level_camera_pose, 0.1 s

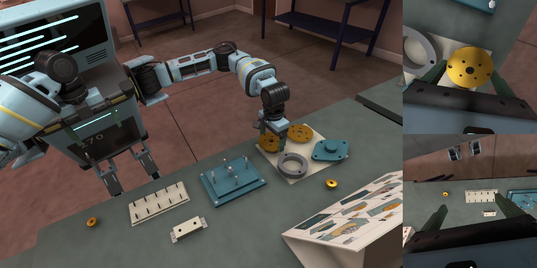R -371 379 484, 0 100 0, 84 0 54, 110. L 172 628 610, 0 100 0, -43 0 90, 99. Base. Camera 676, -11 67 74, 99 16 0
R407595371500600500584500554110 L543657403500600500457500590099 B500500500

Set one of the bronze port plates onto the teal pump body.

L543650402500600500457500591089
